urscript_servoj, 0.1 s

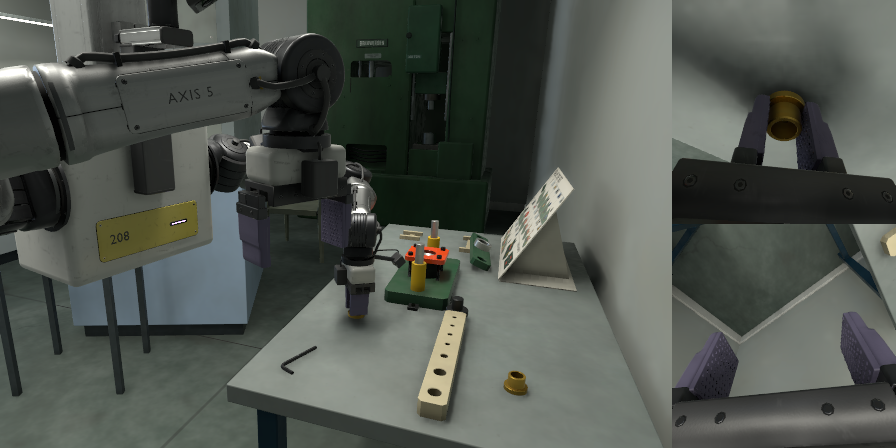R joints 107 33 -86 99 106 -100 86, 504 -126 1138, 0 0 -100, 30 96 0, 94. L joints 54 72 -74 134 69 -85 -74, 341 310 853, 0 0 -100, 69 -72 0, 27. Torso joints 291. Base. Camera 791 -517 1288, -50 82 -26, 85 52 1
servoj([1.8614, 0.5707, -1.5081, 1.7301, 1.8489, -1.7451, 1.4925]) # right
rq_move(0) # right
servoj([0.9347, 1.2507, -1.2880, 2.3373, 1.2089, -1.4761, -1.2979]) # left
rq_move(181) # left
set_torso([0.291])
set_base([0.000, 0.000, 0.0000])

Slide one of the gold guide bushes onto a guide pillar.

servoj([1.0009, 1.2983, -1.2305, 2.3701, 1.3197, -1.5335, -1.3236]) # left
rq_move(255) # left
set_base([0.000, 0.000, 0.0001])
